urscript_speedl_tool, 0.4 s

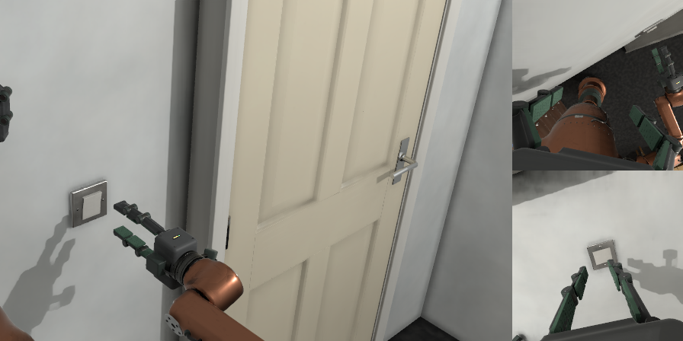R -178 860 1275, -72 0 70, 0 100 0, 48. L -420 592 1084, 0 100 0, 100 0 1, 138. Camera 2070, 5 49 87, 100 -9 0

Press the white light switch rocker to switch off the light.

speedl(in_tool([-0.003, -0.007, 0.081, 0.00, 0.00, 0.00]), a=5) # right
rq_move(254) # right
speedl(in_tool([0.000, 0.000, 0.000, 0.00, 0.00, 0.00]), a=5) # left
rq_move(0) # left
